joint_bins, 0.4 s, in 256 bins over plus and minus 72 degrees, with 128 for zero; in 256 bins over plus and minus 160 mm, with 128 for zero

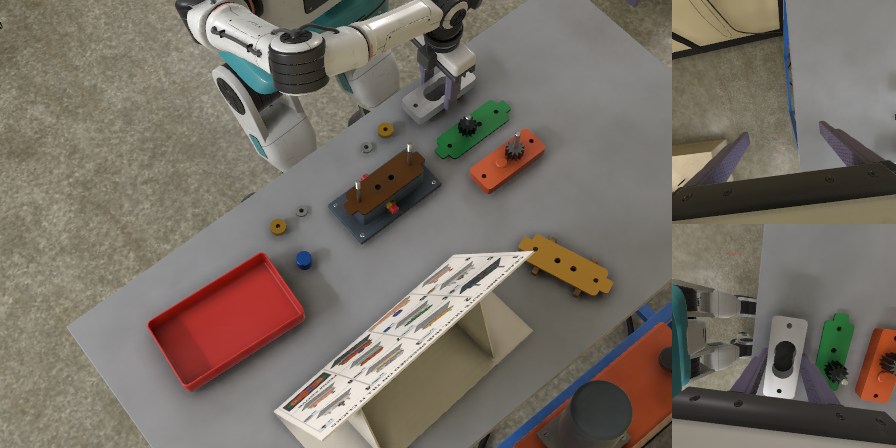R joints 118 4 -108 102 -64 71 1, 349 40 948, 0 0 -100, 100 -4 0, 56. L joints -35 134 26 72 129 -86 4, 494 453 1059, 0 0 -100, 0 -100 0, 128. Torso joints 331. Base. Camera 1082 -727 2562, -36 24 -90, 65 76 -6

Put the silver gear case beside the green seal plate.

126 127 126 129 126 126 129 91 128 128 128 128 128 128 128 255 128 128 128 128
